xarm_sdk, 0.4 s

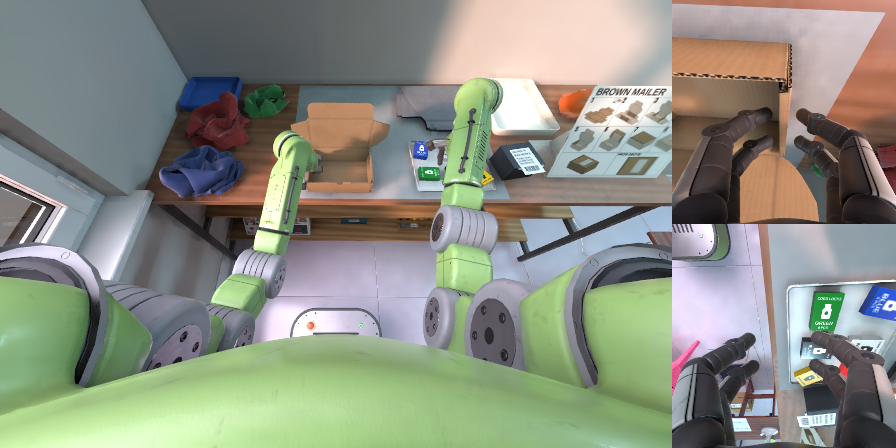R 570 -359 135, 0 -17 -98, 100 0 0, 62, tips 18 -39 146, 18 39 147, -18 39 147, -18 -39 147. L 643 100 69, 51 -3 -86, 0 100 -3, 26, tips 18 21 147, 18 -21 147, -18 -21 147, -18 21 147. Base. Head 0 64. Camera 96 -1 724, 44 0 -90, 0 -100 0
right.set_servo_cartesian([570.4, -359.5, 135.0, 179.9, 10.0, 89.9])
right.set_gripper_position(416)
right.move_thumb(18.4, -39.1, 146.4)
right.move_index(18.4, 38.6, 146.8)
right.move_middle(-18.4, 38.6, 146.6)
right.move_ring(-18.4, -38.6, 146.5)
left.set_servo_cartesian([643.5, 100.1, 68.7, -177.7, 30.9, -179.0])
left.set_gripper_position(173)
left.move_thumb(18.2, 20.7, 146.9)
left.move_index(18.4, -21.0, 146.7)
left.move_middle(-18.4, -20.6, 146.8)
left.move_ring(-18.4, 20.6, 147.1)
base.move(0.0, 0.0, 0.0)
head.move(0.1, 64.0)

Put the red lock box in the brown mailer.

right.set_servo_cartesian([570.5, -359.5, 134.9, 179.9, 10.0, 90.1])
right.set_gripper_position(419)
right.move_thumb(18.4, -39.3, 146.5)
right.move_index(18.4, 39.0, 146.8)
right.move_middle(-18.4, 38.9, 146.7)
right.move_ring(-18.4, -38.8, 146.6)
left.set_servo_cartesian([640.4, 113.4, 114.4, -177.8, 30.9, -183.6])
left.set_gripper_position(177)
left.move_thumb(18.2, 21.6, 146.9)
left.move_index(18.4, -21.1, 146.7)
left.move_middle(-18.4, -20.7, 146.7)
left.move_ring(-18.4, 20.7, 147.0)
base.move(-0.1, 0.0, 0.0)
